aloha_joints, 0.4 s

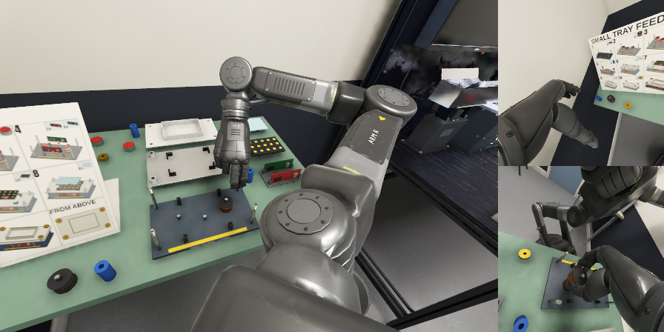R joints 75 108 -63 119 135 -100 -98, 210 -409 129, 0 -1 -100, -42 91 -1, 28, tips 15 24 124, 24 67 126, 6 67 125, -10 43 55, -22 42 51. L joints 119 36 -74 101 80 -99 63, 499 125 315, 0 0 -100, -100 0 0, 96, tips 15 12 123, 21 -106 124, 4 -106 125, -13 -107 122, -28 -104 102. Torso joints 215. Base. Head -67 40. Camera 83 -80 488, 22 -71 -67, -91 -39 11
[2.083, 0.622, -1.296, 1.758, 1.393, -1.730, 1.095, 1.00, 0.015, 0.012, 0.123, 0.021, -0.106, 0.124, 0.004, -0.106, 0.125, -0.013, -0.107, 0.122, -0.028, -0.104, 0.102, 1.313, 1.888, -1.098, 2.073, 2.354, -1.737, -1.717, 0.29, 0.015, 0.024, 0.124, 0.024, 0.067, 0.126, 0.006, 0.067, 0.125, -0.010, 0.043, 0.055, -0.022, 0.042, 0.051, 0.215, 0.000, 0.000, 0.000, -1.172, 0.694]

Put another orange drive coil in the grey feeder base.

[2.083, 0.623, -1.296, 1.759, 1.393, -1.730, 1.095, 1.00, 0.015, 0.012, 0.123, 0.021, -0.106, 0.124, 0.004, -0.106, 0.125, -0.013, -0.107, 0.122, -0.028, -0.104, 0.102, 1.236, 1.658, -1.135, 2.130, 2.244, -1.550, -1.602, 0.13, 0.017, 0.041, 0.120, 0.023, 0.059, 0.123, 0.005, 0.060, 0.123, -0.010, 0.044, 0.055, -0.022, 0.042, 0.051, 0.215, 0.000, 0.000, 0.000, -1.171, 0.694]
